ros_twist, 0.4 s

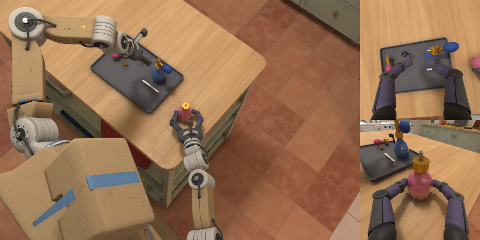R 495 182 38, 52 79 -34, 83 -55 -1, 47, tips 0 -32 146, 0 32 146. L 489 418 156, 50 8 -86, 6 -100 -6, 31, tips 0 24 146, 0 -23 146. Base. Camera 44 -206 1298, 30 27 -91, 75 -66 5

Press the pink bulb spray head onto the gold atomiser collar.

right_twist: {linear: {x: 0.000, y: 0.000, z: 0.000}, angular: {x: 0.00, y: 0.00, z: 0.00}}
right_gripper: {position: 0.032}
right_thumb: {thumb_x: 0.000, thumb_y: 0.000, thumb_z: 0.000}
right_index: {index_x: 0.000, index_y: 0.000, index_z: 0.000}
left_twist: {linear: {x: -0.008, y: 0.222, z: -0.063}, angular: {x: 0.00, y: -0.53, z: 0.35}}
left_gripper: {position: 0.031}
left_thumb: {thumb_x: 0.000, thumb_y: 0.000, thumb_z: 0.000}
left_index: {index_x: 0.000, index_y: 0.000, index_z: 0.000}
cmd_vel: {linear: {x: 0.000, y: 0.000}, angular: {z: 0.000}}
